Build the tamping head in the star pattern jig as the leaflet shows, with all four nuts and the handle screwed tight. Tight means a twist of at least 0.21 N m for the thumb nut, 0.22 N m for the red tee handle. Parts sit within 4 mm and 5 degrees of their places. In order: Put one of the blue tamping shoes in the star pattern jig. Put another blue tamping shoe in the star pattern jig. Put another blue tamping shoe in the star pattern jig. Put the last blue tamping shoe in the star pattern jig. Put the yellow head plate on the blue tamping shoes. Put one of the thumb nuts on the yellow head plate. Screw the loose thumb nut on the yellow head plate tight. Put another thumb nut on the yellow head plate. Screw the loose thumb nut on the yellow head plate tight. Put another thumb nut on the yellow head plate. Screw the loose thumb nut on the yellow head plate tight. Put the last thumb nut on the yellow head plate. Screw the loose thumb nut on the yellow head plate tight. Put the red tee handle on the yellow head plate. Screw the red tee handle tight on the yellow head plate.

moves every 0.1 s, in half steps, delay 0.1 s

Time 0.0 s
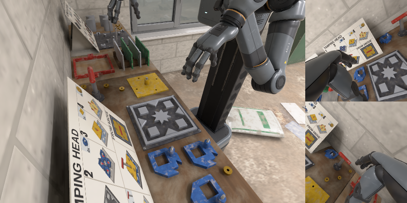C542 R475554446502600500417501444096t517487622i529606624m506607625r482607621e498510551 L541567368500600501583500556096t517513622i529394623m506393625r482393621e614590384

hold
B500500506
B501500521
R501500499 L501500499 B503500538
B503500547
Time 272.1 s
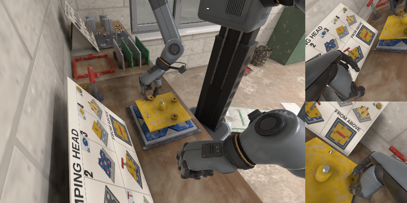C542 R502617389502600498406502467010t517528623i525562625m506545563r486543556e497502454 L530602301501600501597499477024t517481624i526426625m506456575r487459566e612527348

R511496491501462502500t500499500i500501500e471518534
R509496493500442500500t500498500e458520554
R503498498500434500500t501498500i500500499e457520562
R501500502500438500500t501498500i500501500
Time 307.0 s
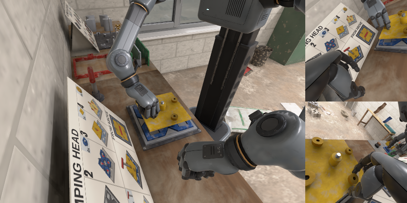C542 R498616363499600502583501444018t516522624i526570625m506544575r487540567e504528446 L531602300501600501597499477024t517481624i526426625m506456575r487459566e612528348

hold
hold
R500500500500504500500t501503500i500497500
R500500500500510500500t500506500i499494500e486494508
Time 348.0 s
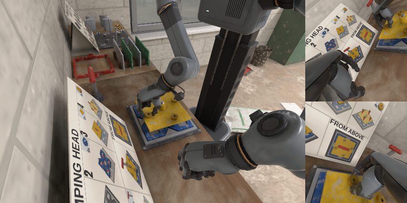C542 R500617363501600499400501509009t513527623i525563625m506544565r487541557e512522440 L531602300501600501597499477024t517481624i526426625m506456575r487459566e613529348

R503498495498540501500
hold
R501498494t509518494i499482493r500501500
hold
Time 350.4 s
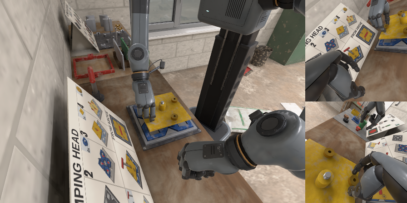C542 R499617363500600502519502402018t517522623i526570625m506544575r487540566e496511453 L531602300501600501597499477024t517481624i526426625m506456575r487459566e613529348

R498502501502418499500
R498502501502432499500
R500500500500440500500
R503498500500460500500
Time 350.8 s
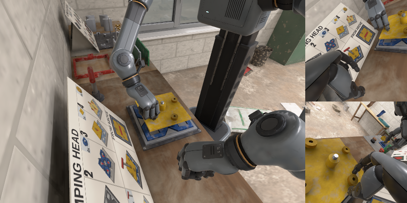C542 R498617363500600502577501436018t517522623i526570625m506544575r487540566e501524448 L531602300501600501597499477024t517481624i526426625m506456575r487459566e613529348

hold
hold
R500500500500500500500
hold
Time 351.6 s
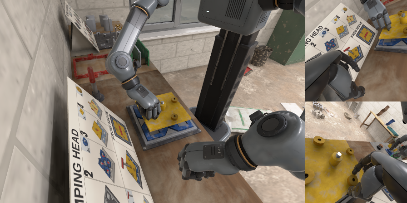C542 R498617362499600502583501444017t517523623i526569625m506544575r487540566e505532446 L531602300501600501597499477024t517481624i526426625m506456575r487459566e613529348

R500500503500532500500t500504500i500495500
R500498500500554500500t500497500i499494500
R501500502499576498500t501505499i499493498m500500499
R500500503497592500500t502514497i499488496m500500497r500500497
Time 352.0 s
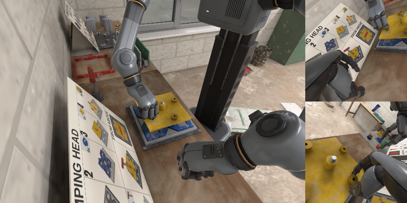C542 R498617363500600502560502420012t516525624i525564625m506544575r487540566e498524451 L531602300501600501597499477024t517481624i526426625m506456575r487459566e613529348

R498500504500600500500t503521494i499485494
R500498503500604500500m500500497r500500497
R501498502498606501500t505521494i499483494m500500497r500500497
R500498500498606501500m500500497r500500497e526476475
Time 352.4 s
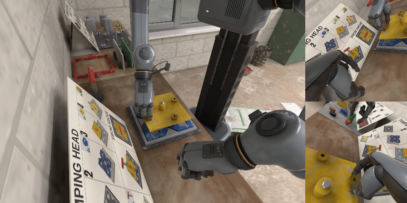C542 R499618363502600501498501400009t514528623i525563625m506544572r487540564e495511454 L530602300501600501597499477024t517481624i526426625m506456575r487459566e613529348

R501498502501606502500t506519495m500500497r500500497e515514480
R502498503503606500500m500500497r500500497
R503498500501606502500t507521494m500500497
R504498499501608502500t507520494m500500497r500501498
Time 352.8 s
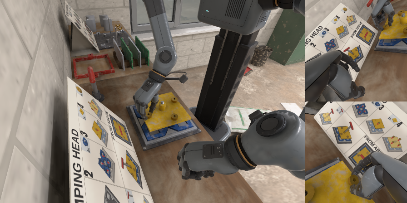C542 R500617363503600499426502433009t514528623i525563625m506544568r487540560e500511449 L531602300501600501597499477024t517481624i526426625m506456575r487459566e613529348

R504498499501606502500
R505498496501602502500m500500497r500501498e568554451
R506498495501598502500
R506498495500580500500
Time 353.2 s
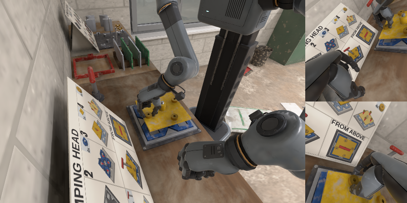C542 R500618363501600498400502507009t514528623i525563625m506544565r487541558e511522440 L531602300501600501597499477024t517481624i526426625m506456575r487459566e613529348

R505498496500542500500m500501499r500502499
hold
hold
R499498496500494500500t506516496i499484495
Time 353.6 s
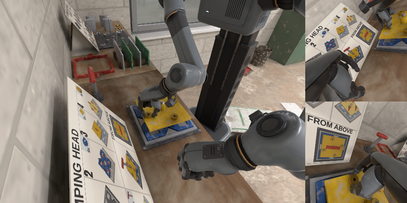C542 R500618363500600499409501542009t515529623i525564625m506545563r486543556e520530435 L531602300501600501597499477024t517481624i526426625m506456575r487459566e613529348

R499498493500482500500t502507499i499493498
R497498492497448500500t499500500i500501500r500499500
R495498494497416500500t499499500i500501500
R495500497499400498500t500498500i500501500
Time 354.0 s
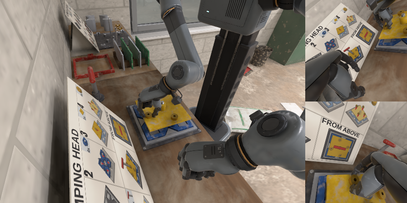C542 R500617362500600499403500524010t514528624i525565625m506545563r486543556e516526437 L531602300501600501597500477024t517481624i526426625m506456575r487459566e613529348

R497500500500396497500t500499500i500502500e436448548
R498500501502394499500t500497500i500505500m500500501r500500501
R496502501500394500500t501497499m500499505r500499505e450466550 L498500501
R497502500499392498500t502497499m500498507r500498506
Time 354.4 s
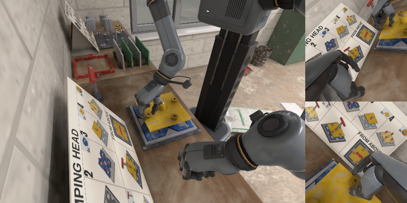C542 R500617362501600500419501441016t514524624i525568625m506545563r487542557e502515447 L531602300501600501597499477024t517481624i526426625m506456575r487459566e613529348

R499502498500392497500t502499500m500498507r500498507
R497504500500394497500m500500506r500499505 L500500500
R498502497499394498500m500501505r500500504 L502498499
R499500496499394498500
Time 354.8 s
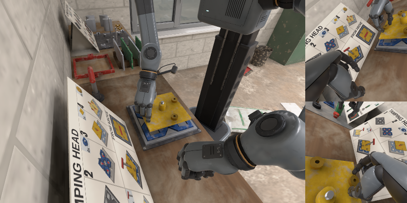C542 R500617363500600501487502401018t516522624i526570625m506543572r487540564e494512456 L530602300501600501597499477024t517481624i526426625m506456575r487459566e612529348

R500500497500394497500m500500502r500500502e525522467 L502500499
R502498496500398497500i500500499e519558472
R499500498500406500500
R497502502500430500500
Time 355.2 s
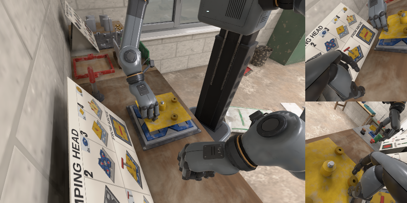C542 R499617363500600501560501420018t517522624i526570625m506544575r487540567e498517451 L531602300501600501597499477024t517481624i526426625m506456575r487459566e613529348

R501500502502468499500
hold
hold
hold
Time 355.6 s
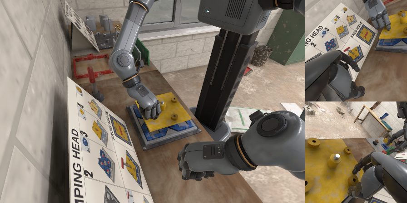C542 R499617363499600502576502436018t517522624i526570624m506544575r487540567e502526447 L531602300501600501597499477024t517481624i526426625m506456575r487459566e613529348

R498500501t500505500i500497501e495506507
R500500503e492508509
Rt500505500i499496500
Rt501500500i499494500
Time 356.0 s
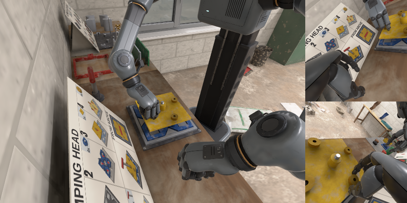C542 R499617363500600502576502435014t516525624i525568625m506544575r487540567e501527448 L531602300501600501597499477024t517481624i526426625m506456575r487459566e613529348

Rt500499500i499494500
Rt501505499i500495499
Rt501516496i499488495m500500497r500500498
R498500501t502525493i498481492r500500497
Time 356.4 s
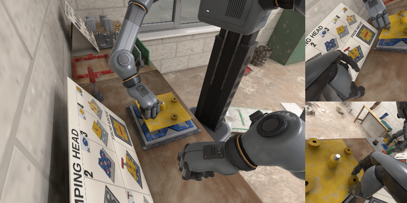C542 R499617363500600502576502435012t517525624i525565625m506544575r487540567e501527448 L531602300501600501597499477024t517481624i526426625m506456575r487459566e612529348

Rt502526492i498479491m500500497
Rt503525492i498477491m500500497r500500497
Rt505525492m500500497r500500497
Rt507526491i498475490m500500497
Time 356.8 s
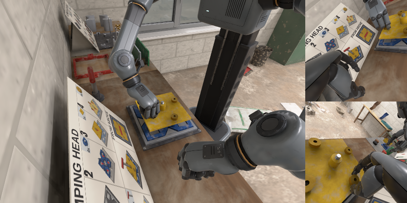C542 R499618363500600502576502435008t513529623i525564624m506544571r487540563e501527449 L531602300501600501597499477024t517481624i526426625m506456575r487459566e612529348

Rm500500497r500500497
Rm500500497
Rm500500497r500500497
hold
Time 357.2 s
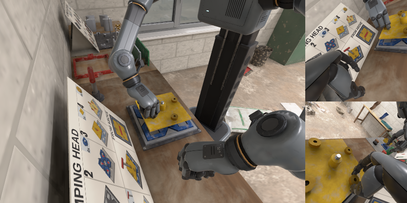C542 R499618363500600502576502435008t514529623i525564625m506544567r487540560e501527449 L531602300501600501597499477024t517481624i526426625m506456575r487459566e612529348

Ri498475489m500500497r500501498
hold
R499498498500502500500
R499498498500516500500t508527490m500501499r500501499e487488513
R497498500500532500500e473482527
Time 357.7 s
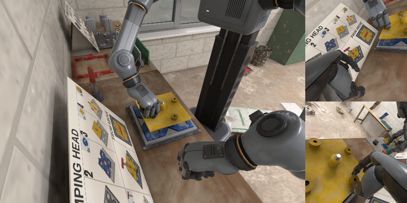C542 R499618363500600502576502435008t514529623i525564625m506544564r487541558e501527449 L531602300501600501597499477024t517481624i526426625m506456575r487459566e612529348

R497498500498538501500
R497498500498540501500
R497498500499540498500
R499498498499540498500t508523492i498477491r500501499
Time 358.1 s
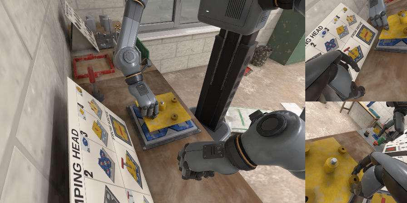C542 R499618364500600502556502417009t514529623i525564625m506545563r487542557e495522454 L531602300501600501597499477024t517481624i526426625m506456575r487459566e613529348

R499498498500540500500t508517495i499484494
R497498500500540500500t507519494i498483493
R498498501500540500500t506517495i498484494
R500498500500540500500t504513497i499489497
